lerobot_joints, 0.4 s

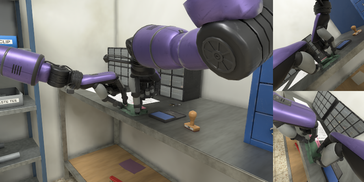R joints -2 37 -23 112 9 -62 41, 617 -405 907, 1 0 -100, 100 -7 1, 8, tips 27 60 217, 27 111 219, 11 76 128, -17 71 114, -37 68 103. L joints 39 3 -86 65 -58 -11 103, 670 -314 913, 32 -50 -81, -43 68 -59, 0, tips 27 -69 216, 29 -95 218, 11 -77 113, -17 -74 102, -38 -72 92. Torso joints 792. Camera -349 -502 1207, 97 11 -22, 11 -99 1
{"right_j1.pos": -2.0, "right_j2.pos": 37.0, "right_j3.pos": -23.4, "right_j4.pos": 111.6, "right_j5.pos": 8.8, "right_j6.pos": -61.7, "right_j7.pos": 41.1, "right_grip.pos": 5, "right_thumb_x.pos": 26.8, "right_thumb_y.pos": 59.8, "right_thumb_z.pos": 217.2, "right_index_x.pos": 27.2, "right_index_y.pos": 111.4, "right_index_z.pos": 219.2, "right_middle_x.pos": 10.9, "right_middle_y.pos": 76.2, "right_middle_z.pos": 128.2, "right_ring_x.pos": -17.2, "right_ring_y.pos": 70.7, "right_ring_z.pos": 113.7, "right_little_x.pos": -37.0, "right_little_y.pos": 68.4, "right_little_z.pos": 102.5, "left_j1.pos": 39.3, "left_j2.pos": 2.8, "left_j3.pos": -85.9, "left_j4.pos": 65.1, "left_j5.pos": -58.4, "left_j6.pos": -10.9, "left_j7.pos": 103.2, "left_grip.pos": 0, "left_thumb_x.pos": 26.9, "left_thumb_y.pos": -69.3, "left_thumb_z.pos": 216.3, "left_index_x.pos": 28.9, "left_index_y.pos": -94.7, "left_index_z.pos": 217.9, "left_middle_x.pos": 11.4, "left_middle_y.pos": -77.4, "left_middle_z.pos": 113.0, "left_ring_x.pos": -17.2, "left_ring_y.pos": -74.0, "left_ring_z.pos": 101.8, "left_little_x.pos": -38.3, "left_little_y.pos": -71.8, "left_little_z.pos": 92.2, "t1.pos": 792.1}

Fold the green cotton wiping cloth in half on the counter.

{"right_j1.pos": -2.2, "right_j2.pos": 36.9, "right_j3.pos": -23.4, "right_j4.pos": 111.4, "right_j5.pos": 8.5, "right_j6.pos": -61.2, "right_j7.pos": 41.1, "right_grip.pos": 5, "right_thumb_x.pos": 26.4, "right_thumb_y.pos": 58.8, "right_thumb_z.pos": 217.5, "right_index_x.pos": 26.8, "right_index_y.pos": 110.6, "right_index_z.pos": 218.6, "right_middle_x.pos": 10.7, "right_middle_y.pos": 76.5, "right_middle_z.pos": 128.4, "right_ring_x.pos": -17.3, "right_ring_y.pos": 70.8, "right_ring_z.pos": 113.3, "right_little_x.pos": -36.9, "right_little_y.pos": 68.7, "right_little_z.pos": 102.3, "left_j1.pos": 40.0, "left_j2.pos": 3.2, "left_j3.pos": -87.0, "left_j4.pos": 66.1, "left_j5.pos": -56.9, "left_j6.pos": -11.8, "left_j7.pos": 102.7, "left_grip.pos": 4, "left_thumb_x.pos": 25.8, "left_thumb_y.pos": -57.4, "left_thumb_z.pos": 217.5, "left_index_x.pos": 27.7, "left_index_y.pos": -105.4, "left_index_z.pos": 219.4, "left_middle_x.pos": 10.5, "left_middle_y.pos": -76.2, "left_middle_z.pos": 127.5, "left_ring_x.pos": -17.1, "left_ring_y.pos": -69.9, "left_ring_z.pos": 114.7, "left_little_x.pos": -36.4, "left_little_y.pos": -68.2, "left_little_z.pos": 102.9, "t1.pos": 792.0}
